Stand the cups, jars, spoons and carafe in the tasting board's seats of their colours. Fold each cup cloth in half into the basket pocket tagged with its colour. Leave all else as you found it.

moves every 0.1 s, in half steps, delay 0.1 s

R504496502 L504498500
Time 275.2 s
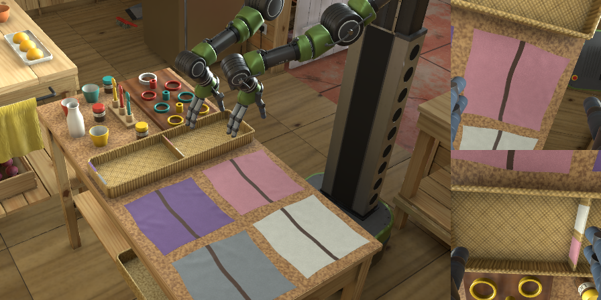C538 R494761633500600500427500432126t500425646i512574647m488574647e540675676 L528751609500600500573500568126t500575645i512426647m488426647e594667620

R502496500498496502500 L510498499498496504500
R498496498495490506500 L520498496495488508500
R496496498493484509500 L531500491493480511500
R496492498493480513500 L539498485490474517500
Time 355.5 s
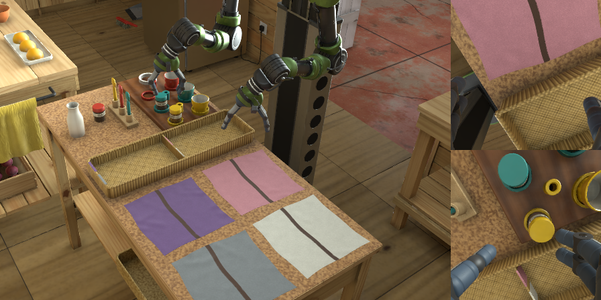C538 R456757667500600500597500524066t500458645i512541647m488541646e511738741 L528766625495600498400495492126t500575645i512426647m488426647e605732689

R417458511500532500500i500501500
R417468511500532500500
R417476509500530500500
R419484509502530500500
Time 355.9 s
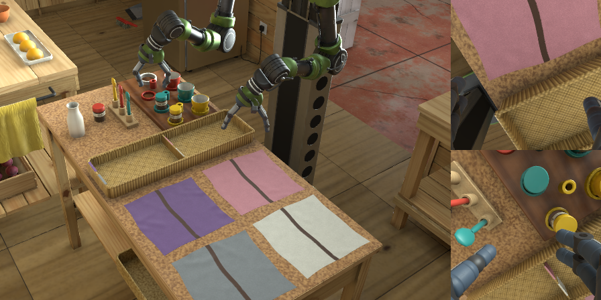C538 R442750669500600500600500507067t500458645i512542647m488541646e504736733 L528766625495600498400495492126t500575645i512426647m488426647e605732689

R417490509502530500500
R415494510504532500500
R411496512504532500500
R406498514504534500500
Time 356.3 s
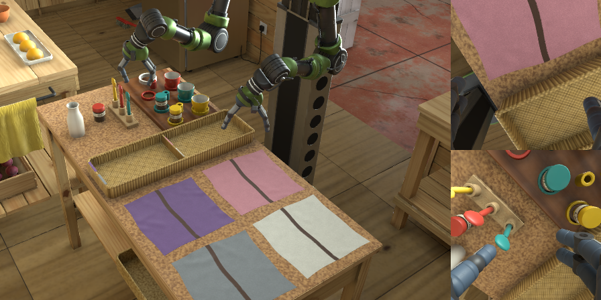C538 R429749670501600501599499490067t500458645i512542647m488541646e496733727 L528766625495600498400495492126t500575645i512426647m488426647e605732689

R404500514506534501500
R404502514506534499500
R407502512508532499500
R413502510508530499500
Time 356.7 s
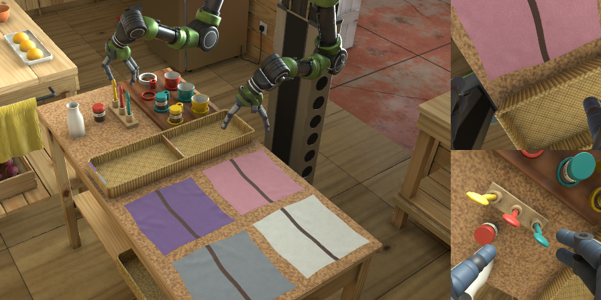C538 R414749672502600504596499471067t500458645i512542647m488541646e486729722 L528766625495600498400495492126t500575645i512426647m488426647e605732689

R421502507506526501500
R433502504506522501500
R444504503504518500500
R456510500504514500500
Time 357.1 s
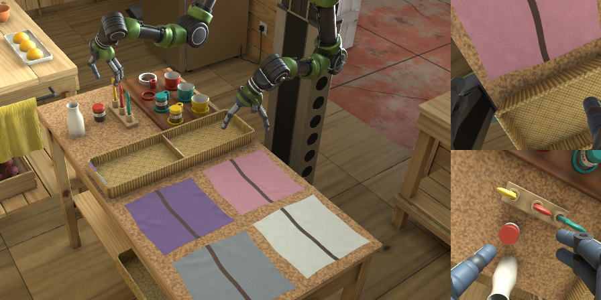C538 R401750673504600508591500458067t500458645i512542647m488541646e477722717 L528766625495600498400495492126t500575645i512426647m488426647e605732689

R464518501504510500500
R470530499504508500500
R474540500502506500500
R478550500502506500500
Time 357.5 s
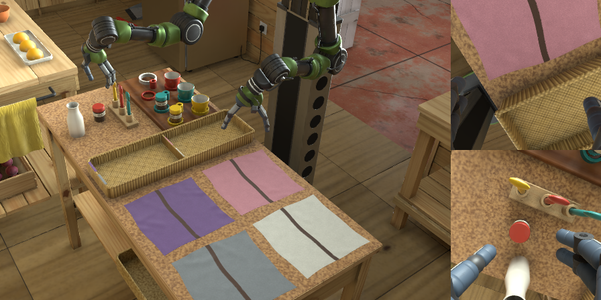C538 R395754673505599510588500453067t500458645i512542647m488541646e472718714 L528766625495600498400495492126t500575645i512426647m488426647e605732689

R482556500
R486560499502504500500
R492558499
R496556500
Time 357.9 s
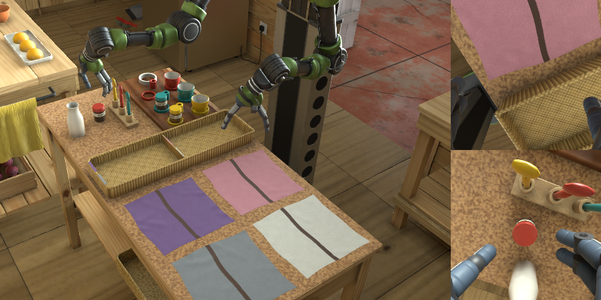C538 R392763673506599511587500450067t500458645i512542647m488541646e470717714 L528766625495600498400495492126t500575645i512426647m488426647e605732689

R500552502
R502552502
R502552504
R502552504
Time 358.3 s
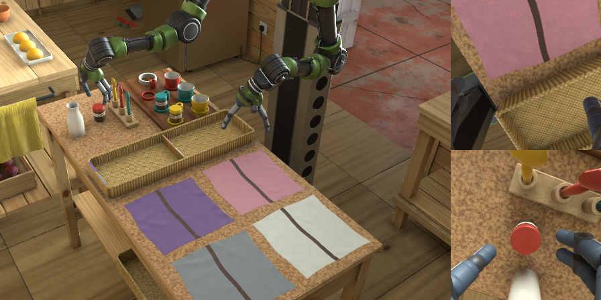C538 R391771673506599511587501450067t500458645i512542647m488541646e470717714 L528766625495600498400495492126t500575645i512426647m488426647e605732689

R502548504
R502542502
R502534502
R502522500
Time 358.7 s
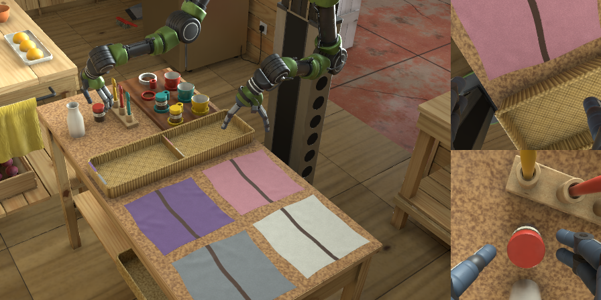C538 R391779673506599511587501450067t500458645i512542647m488541646e470717714 L528766625495600498400495492126t500575645i512426647m488426647e605732689

hold
hold
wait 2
R498500500t500505500i500495500m500495500
R496500500
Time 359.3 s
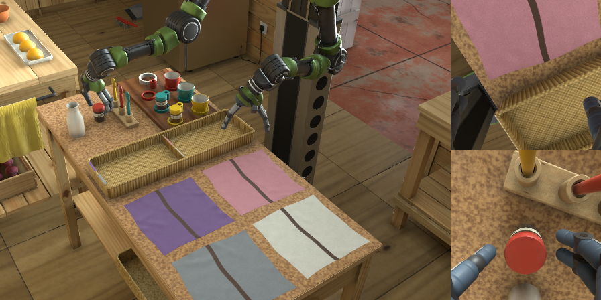C538 R391781673505599511587501450067t500458645i512542647m488541646e470716713 L528766625495600498400495492126t500575645i512426647m488426647e605732689

R496500500t500505500i500495500m500495500
Rt500505500i500495500m500495500
Rt500505500i500495500m500495500
Rt500505500i500495500m500495500
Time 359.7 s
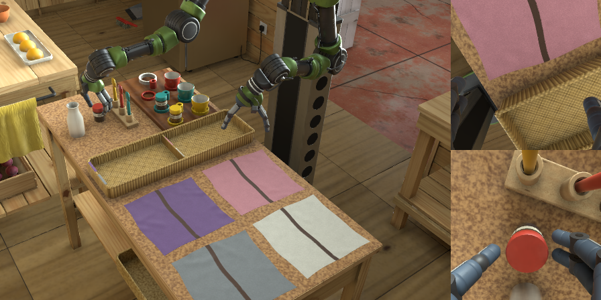C538 R391782673505599511587501450056t500463645i512537647m488536646e469716713 L528766625495600498400495492126t500575645i512426647m488426647e605732689

Rt500505500i500495500m500495500
Rt500505500i500495500m500495500
Rt500505500i500495500m500495500
Rt500505500i500495500m500495500
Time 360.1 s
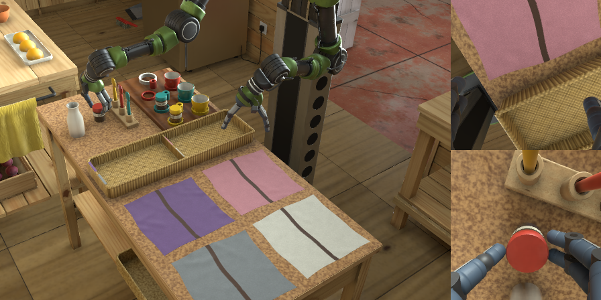C538 R391782673505599511587501450044t500469645i512531647m488530646e469716713 L528766625495600498400495492126t500575645i512426647m488426647e605732689

Rt500505500i500494500m500495500
R502496502t500499500i500494500m500501500
R502480500t500504499i500497499m500497499
R500462500t500509497i500495498m500494498
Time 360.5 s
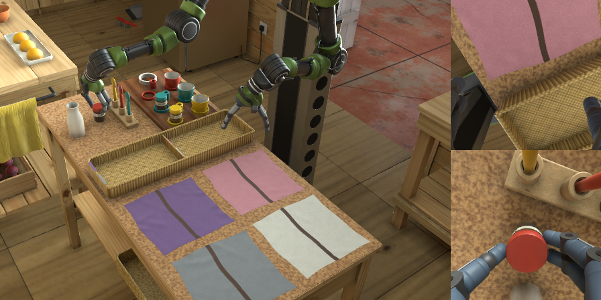C538 R391782673505599511587501450040t500471646i512527647m488528647e469716713 L528766625495600498400495492126t500575645i512426647m488426647e605732689

R500440500m500494499
R500426500
R502420500t500509498i500493498m500493499
R504418500t500509498i500491498m500492498
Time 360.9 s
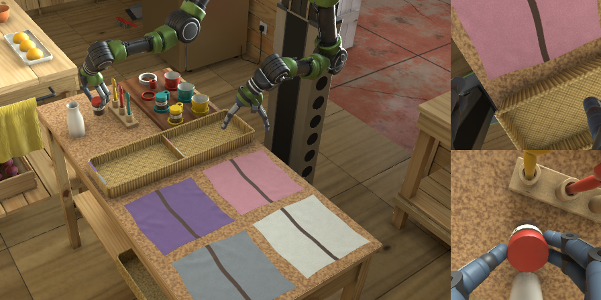C538 R390773673505599511587501450038t500473645i512527647m488528647e469716713 L528766625495600498400495492126t500575645i512426647m488426647e605732689

R504418500t500510498m500491498
R506420503
R508420505
R511422509
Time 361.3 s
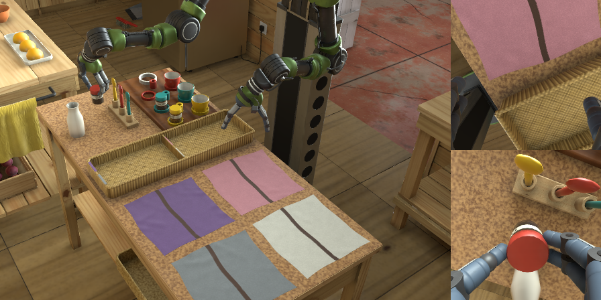C538 R391760673505599511587501450037t500473645i512527647m488528646e469716713 L528766625495600498400495492126t500575645i512426647m488426647e605732689

R515422513
R518428518
R524436520
R530446525
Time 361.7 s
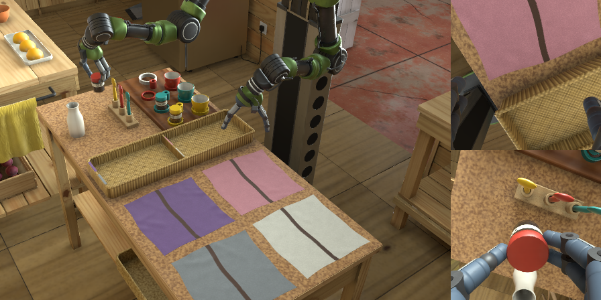C538 R393748675505599511587501450037t500473645i512527647m488528646e469716713 L528766625495600498400495492126t500575645i512426647m488426647e605732689

R543454534
R556462547
R571472559
R578482567
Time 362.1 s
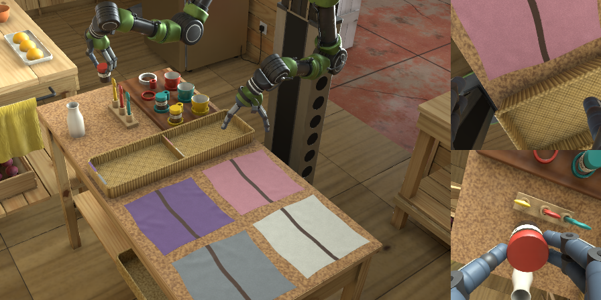C538 R400741680505599511587501450037t500473645i512527647m488528646e472719716 L527766625495600498400495492126t500575645i512426647m488426647e605732689

R578492569
R572500567
R567510564
R565516562
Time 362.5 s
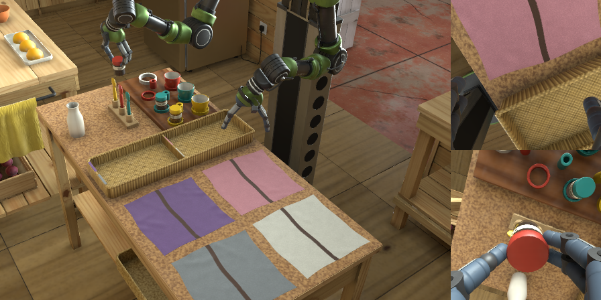C538 R412740690505599510587501450037t500473645i512527647m488528646e481727723 L528766625495600498400495492126t500575645i512426647m488426647e605732689

R561524558
R559526554
R554530549
R548532542
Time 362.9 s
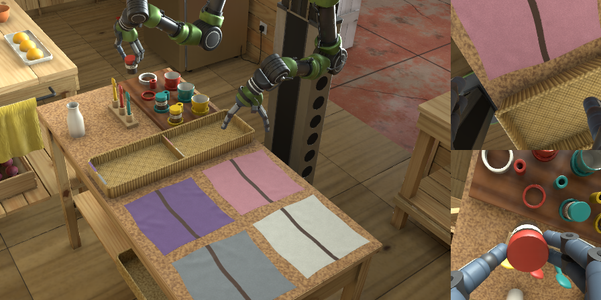C538 R421744699505599510587501450037t500473645i512527647m488528646e490733731 L528766625495600498400495492126t500575645i512426647m488426647e605732689

R541534536
R535538531
R530540527
R526544524
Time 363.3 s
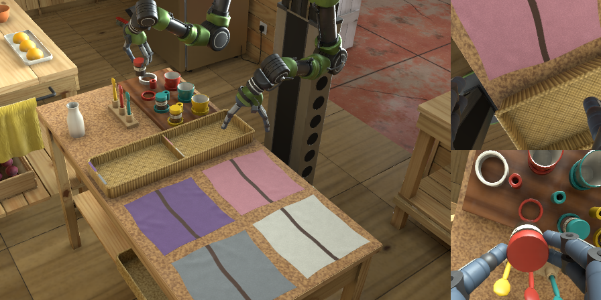C538 R428750705505599511587501450037t500473645i512527647m488528646e498736737 L528766625495600498400495492126t500575645i512426647m488426647e605732689

R522548520
R520550518
R519550514
R515550511
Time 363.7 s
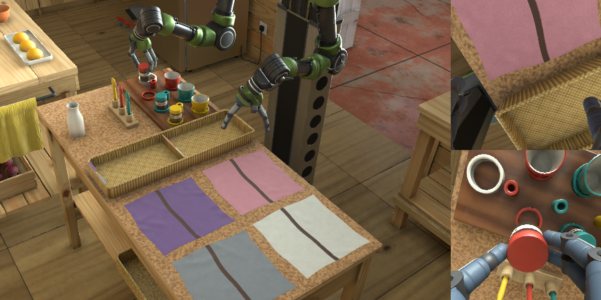C538 R431758708505599511587501450037t500473645i512527647m488528646e504738742 L528766625495600498400495492126t500575645i512426647m488426647e605732689

R511548507
R508546505
R506542505
R506542505
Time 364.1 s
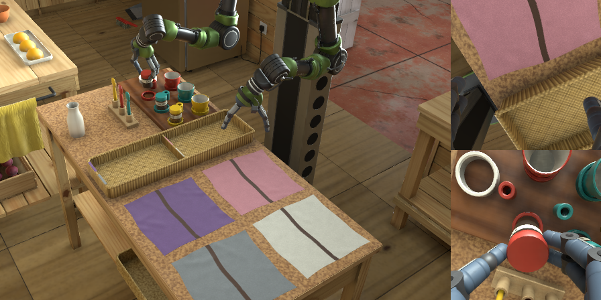C538 R433765709506599511587501450037t500473645i512527647m488528646e508738745 L528766625495600498400495492126t500575645i512426647m488426647e605732689

R504536504
R504530502
R504520502
hold
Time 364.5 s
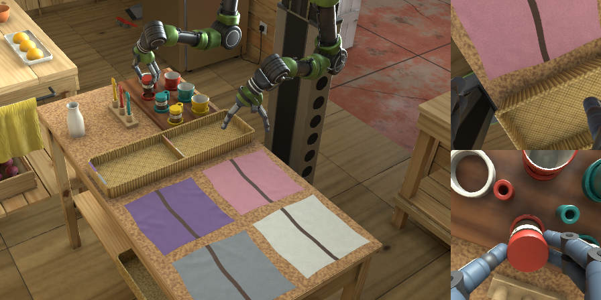C538 R433771709506599511587501450037t500473645i512527647m488528646e510739747 L528766625495600498400495492126t500575645i512426647m488426647e605732689

hold
hold
hold
R502500504494500503500
R501502506490500505500
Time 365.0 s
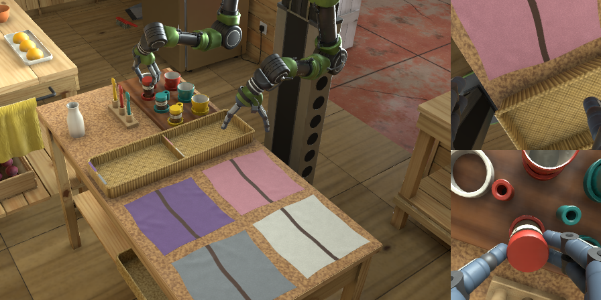C538 R433772709505599511587501450037t500473645i512527647m488528646e510739747 L528766625495600498400495492126t500575645i512426647m488426647e605732689

R501504506485500507500
R501504506486500505500
R502508504
R502510502
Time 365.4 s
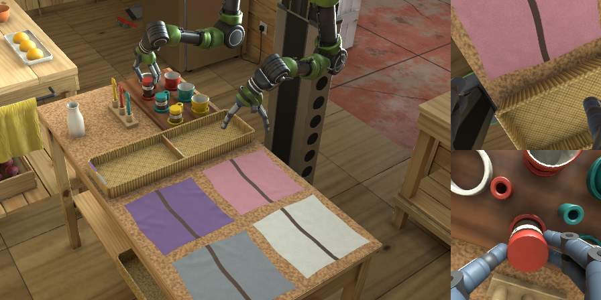C538 R433773710503600504587500450037t500473645i512527647m488528646e513739750 L528766625495600498400495492126t500575645i512426647m488426647e605732689

R502514500498500502500
R502516500
R502516500
R502514502
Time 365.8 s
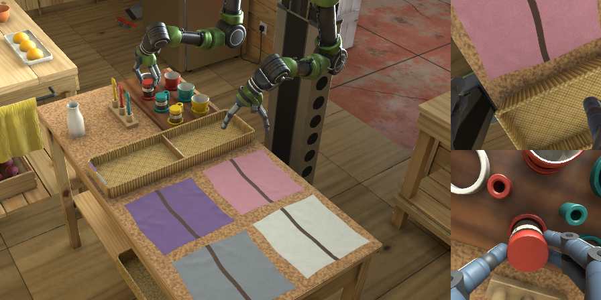C538 R433776710502600502587499450037t500473645i512527647m488528646e514739751 L528766625495600498400495492126t500575645i512426647m488426647e605732689

hold
hold
hold
hold
Rt500505499i500495499m500495499
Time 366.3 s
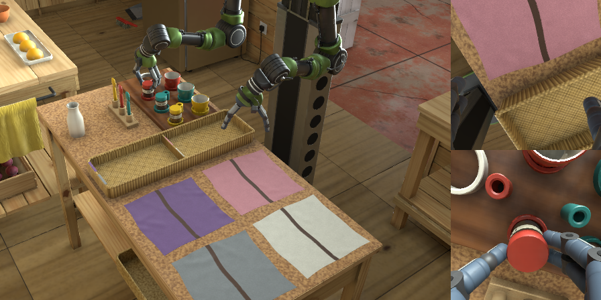C538 R433777710502600502587500450037t500473645i512527647m488528646e515739751 L528766625495600498400495492126t500575645i512426647m488426647e605732689

Rt500501500i500499500m500499500
Rt500499500i500502500m500502500
Rt500497500i500503500m500503500
Rt500496500i500504500m500504500
Rt500492500i500508500m500508500
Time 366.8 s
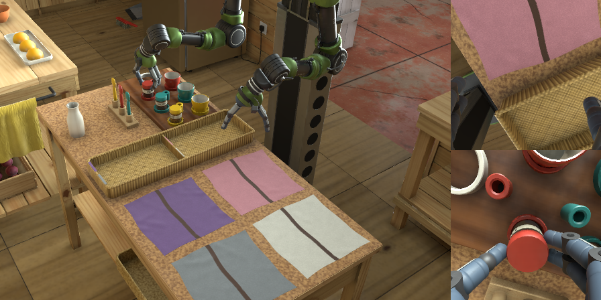C538 R433777710502600502587500450041t500471645i512529647m488530647e515739751 L528766625495600498400495492126t500575645i512426647m488426647e605732689

Rt500489500i500510500m500509500
hold
Rt500495500i500505500
Rm500502500
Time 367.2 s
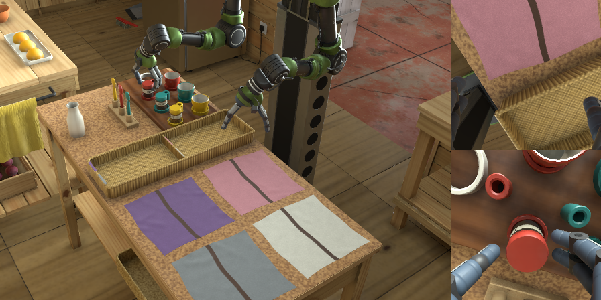C538 R433777710502600502587500450060t500461645i512538647m488538647e515739751 L528766625495600498400495492126t500575645i512426647m488426647e605732689

hold
hold
R502478500
R502456500
R502438500
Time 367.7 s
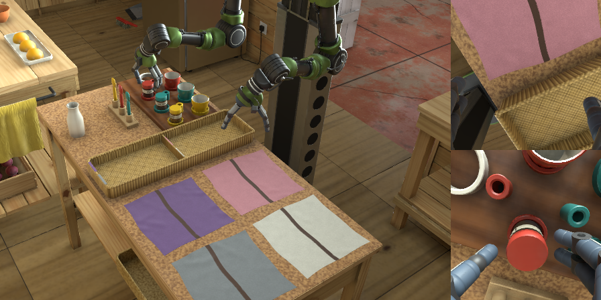C538 R433776710502600502587500450063t500459645i512539647m488539647e514739751 L528766625495600498400495492126t500575645i512426647m488426647e605732689

R502432500
R498434498500496500500
R492438495500492500500t500501500i500499500m500499500
R483442488498484500500t500504500i500497500m500497500
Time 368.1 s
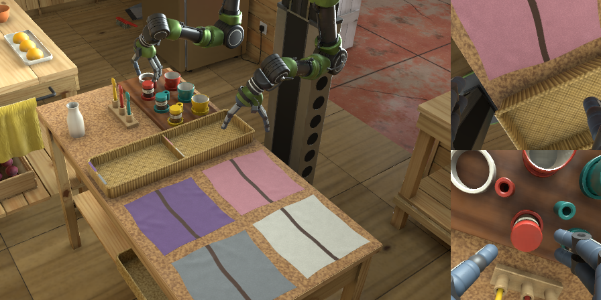C538 R433766710501600502587500451063t500459645i512539647m488539647e512739750 L528766625495600498400495492126t500575645i512426647m488426647e605732689

R474444482498476500500t500503500
R466446475498468502500t500503500m500497500
R462450471498462502500t500503500i500497500m500497500
R457456468498458502500
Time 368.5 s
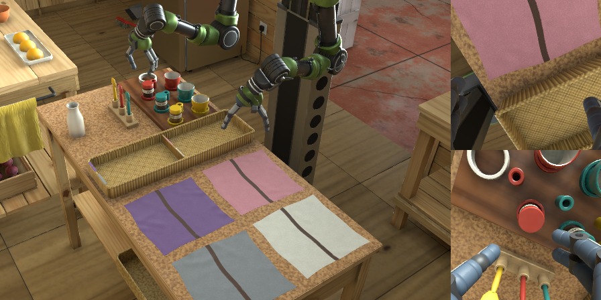C538 R429757707501600501593500463057t500463645i512537647m488537647e508739746 L528766625495600498400495492126t500575645i512426647m488426647e605732689

R455462468498456502500t500507499i500495499m500495499
R455470468498458502500t500502500i500499500m500499500
R457476468498460502500t500505499i500496499m500496499
R457486470498464502500t500499500i500499500m500499500
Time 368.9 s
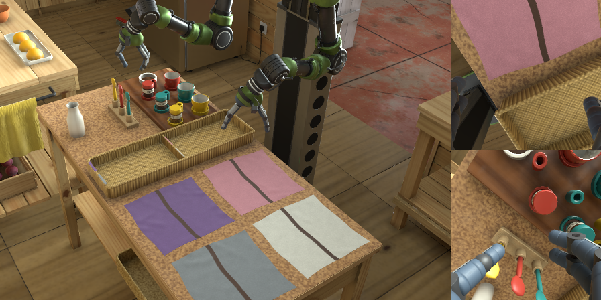C538 R421751701500600501599500485049t500467645i512534646m488533646e501737742 L527766625495600498400495492126t500575645i512426647m488426647e605732689

R457494470498466502500t500500501i500500501m500500501
R453502470500468502500t500503500i500498500m500498500
R451504467500468502500t500501500i500498500m500498500
R451506467500470502500t500503499i500497499m500497499
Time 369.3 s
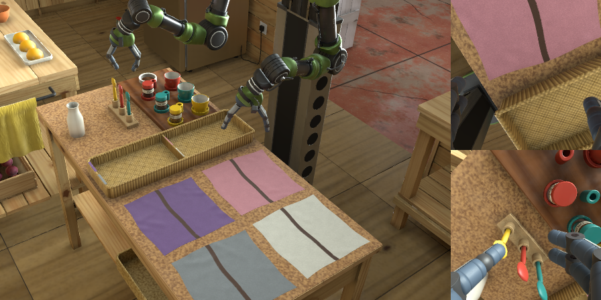C538 R414751696500600501600500505046t500469645i512532647m488532646e496736739 L528766625495600498400495492126t500575645i512426647m488426647e605732689

R455508470500472502500t500499500i500499500m500499500
R462508475498478500500
R472510481498484500500
R481512488
